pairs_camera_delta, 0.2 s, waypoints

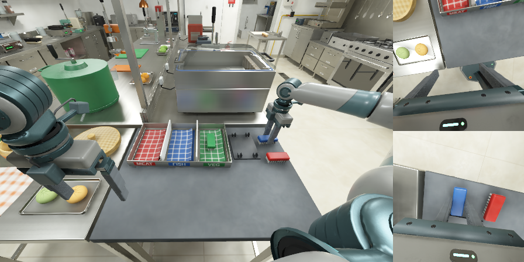R 353 35 745, 0 75 66, 8 66 -75, 37. L -247 153 369, 0 75 67, 100 1 -1, 128. Base. Camera 546, 0 -75 -66

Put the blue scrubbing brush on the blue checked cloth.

R: position x=+0 y=+0 z=+0 grip=-10 | L: position x=+0 y=+0 z=+0 | base forward=+0 left=+0 turn_left=+0.0
